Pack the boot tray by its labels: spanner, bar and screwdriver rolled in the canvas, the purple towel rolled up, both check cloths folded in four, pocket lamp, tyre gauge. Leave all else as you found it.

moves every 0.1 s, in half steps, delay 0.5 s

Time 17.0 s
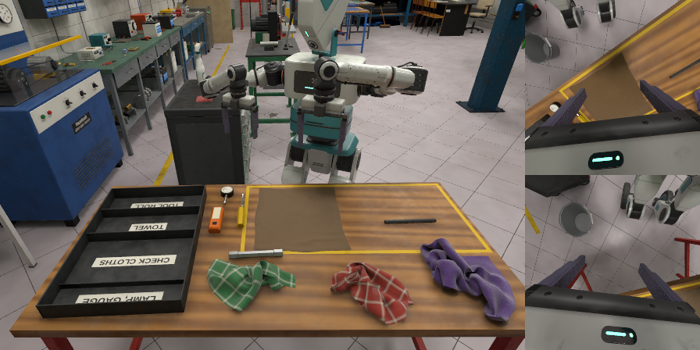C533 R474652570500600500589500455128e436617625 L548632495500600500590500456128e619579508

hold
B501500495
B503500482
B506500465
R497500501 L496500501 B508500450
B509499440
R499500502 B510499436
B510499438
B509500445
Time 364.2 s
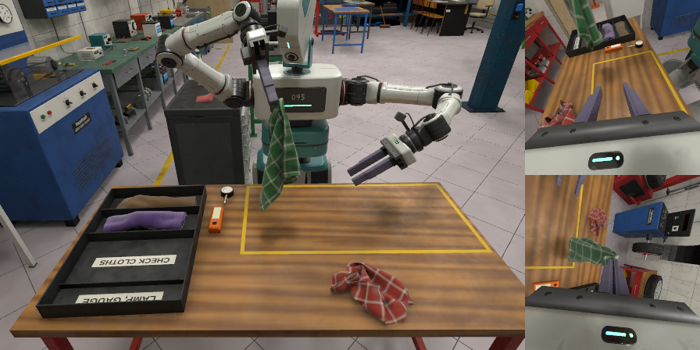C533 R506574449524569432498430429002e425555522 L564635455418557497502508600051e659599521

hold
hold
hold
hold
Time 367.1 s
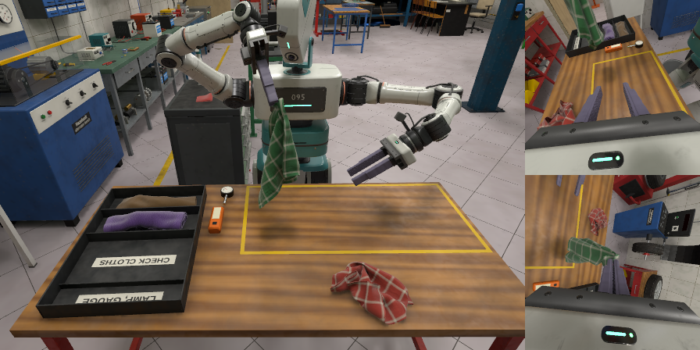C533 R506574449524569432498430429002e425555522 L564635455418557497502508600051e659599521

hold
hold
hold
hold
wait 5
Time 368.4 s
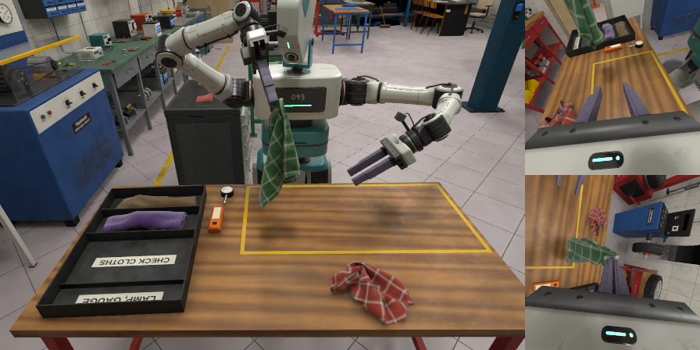C533 R506574449524569432498430429002e425555522 L564635455418557497502508600051e659599521

R501502503506520483500
R503502503506524481500
R502500501507526479500
R504500501510526478500
R503502503510526478500
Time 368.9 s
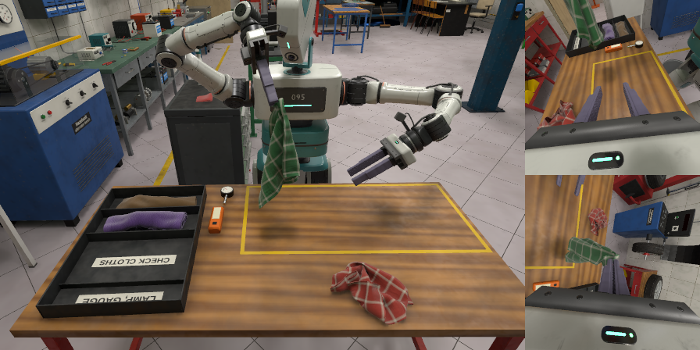C533 R506574449524569432498430429002e425555522 L564635455418557497502508600051e659599521

R503504503508528477500
R505504504508528477500
R506504502510528478500
R504504501510528478500e513486504
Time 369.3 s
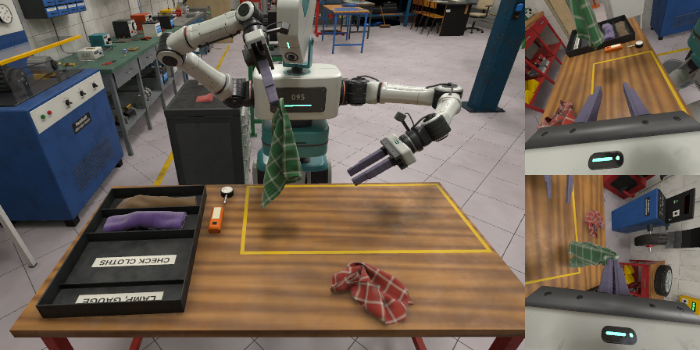C533 R507574449522569431476435428002e426553523 L564635455418557497502508600051e659599521

R504504501510528478500
R503504503508528477500
R503504503508528477500
R503502503507526479500
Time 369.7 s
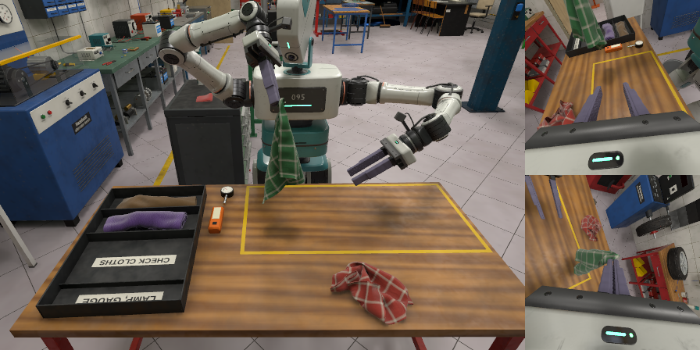C533 R508574449520570431454445431002e428552523 L564635455418557497502508600051e659599521

R503502503508524482500
R503504503508522482500
R503506503506522481500
R503508503506522481500
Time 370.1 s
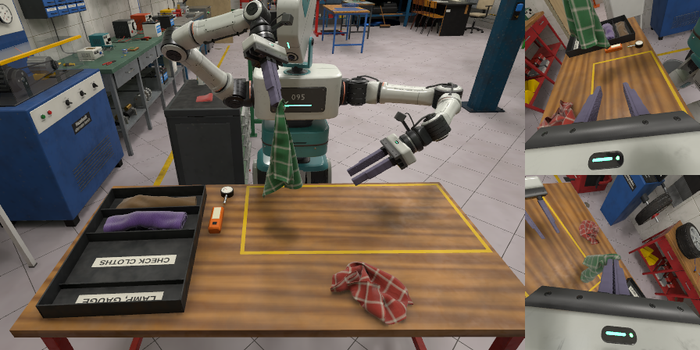C533 R509575450517571432431459440002e430549523 L564635455418557497502508600051e659599521

R503508503506522481500
R501506503506522483500
R503506503506520483500
R505508504506520483500
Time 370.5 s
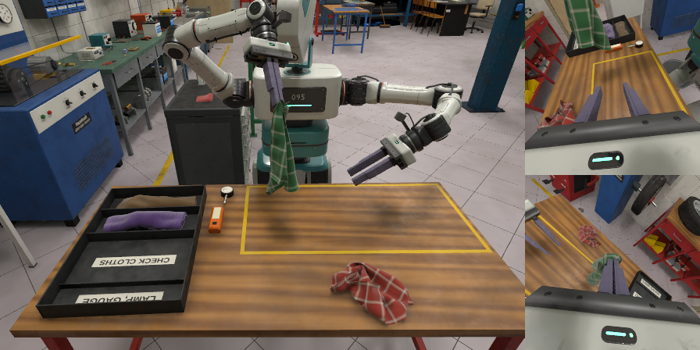C533 R510576450515573434414476454002e432548523 L564635455418557497502508600051e659599521

R503508503506520483500
R503506503506520483500
R503506503506522483500e504492506
R503508503506522483500e504492506
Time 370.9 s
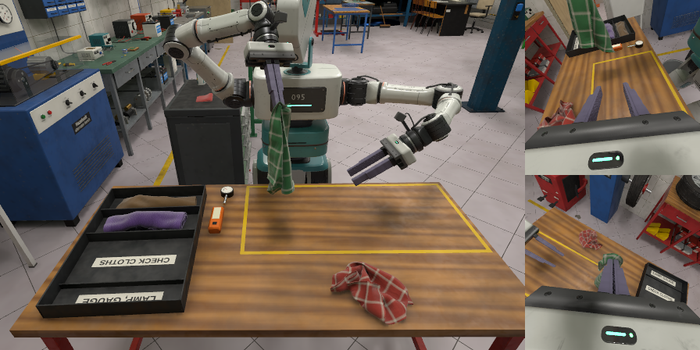C533 R510577451514574434405491469002e433548523 L564635455418557497502508600051e659599521

R504508506506520483500e503496505
R503506505506520483500
R503506503506520483500
R503506503506520483500
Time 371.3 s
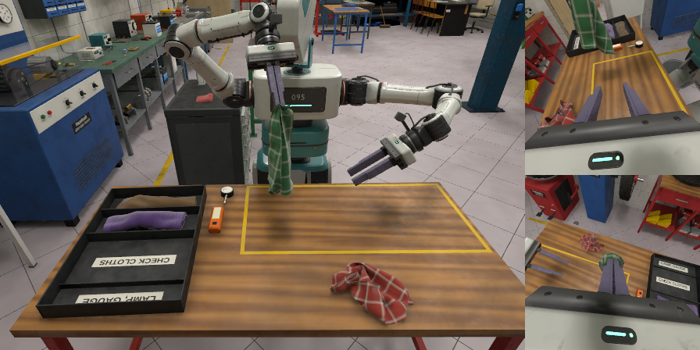C533 R511579451514575435401505484002e433547523 L564635455418557497502508600051e659599521

R503506503506520483500
R503504503505522485500
R503504503505522485500
R504504501506522483500
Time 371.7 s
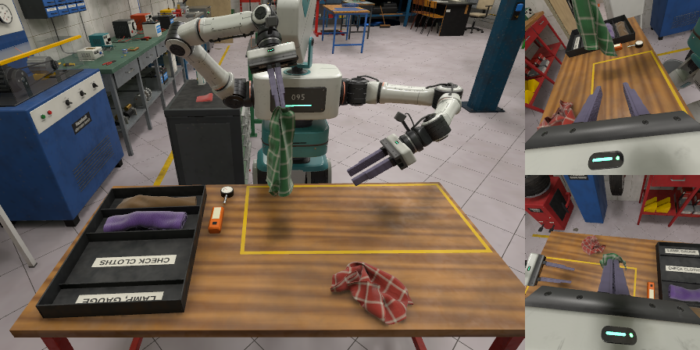C533 R511580452514576436401517499002e434546524 L564635455418557497502508600051e659599521

R504504501506520483500
R503504503505520485500
R503504503505520485500
R505504504505520485500
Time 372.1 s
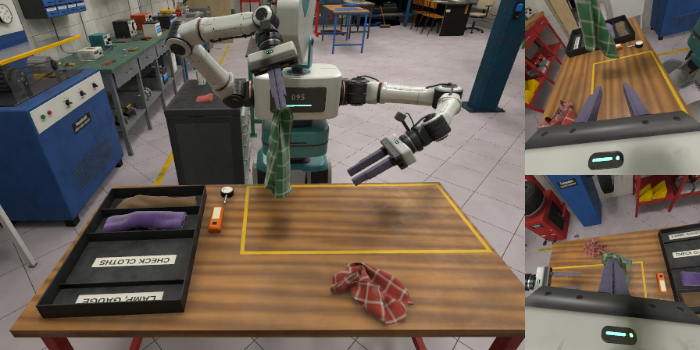C533 R512581453513577438406530517002e435545524 L564635455418557497502508600051e659599521

R503504503505520485500
R503504505505520485500
R503502503505518485500
R501502503504516487500
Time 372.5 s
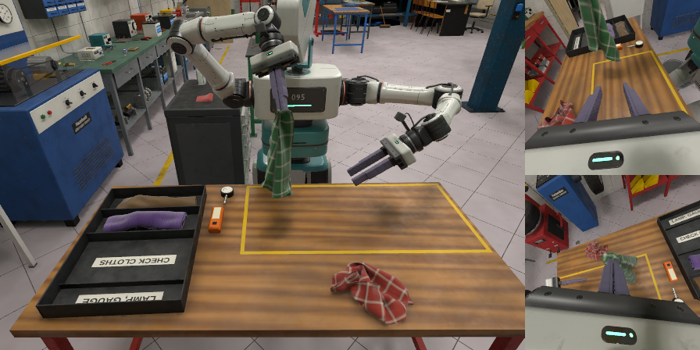C533 R513582453513578439415541533002e436545525 L564635455418557497502508600051e659599521

R501502503504516489500
R501502503504514489500
R502502501503510492500e503494505
hold
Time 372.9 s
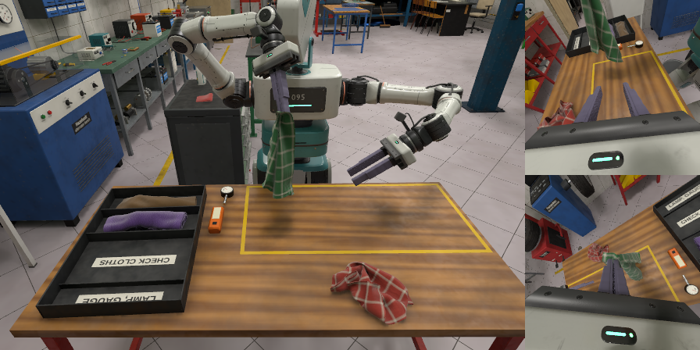C533 R513583454513579440427548548002e437544525 L564635455418557497502508600051e659599521

hold
hold
hold
hold
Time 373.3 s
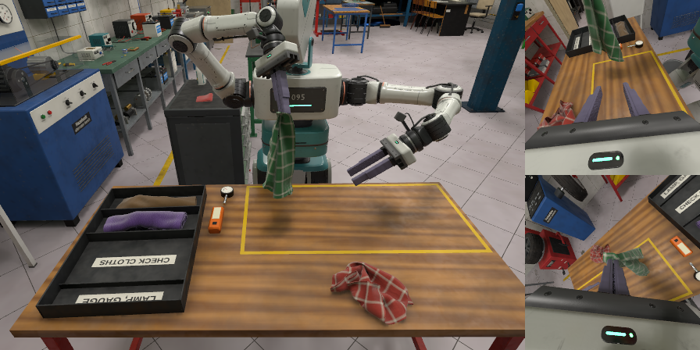C533 R513584455513579441438553557002e437544525 L564635455418557497502508600051e659599521

hold
hold
hold
hold
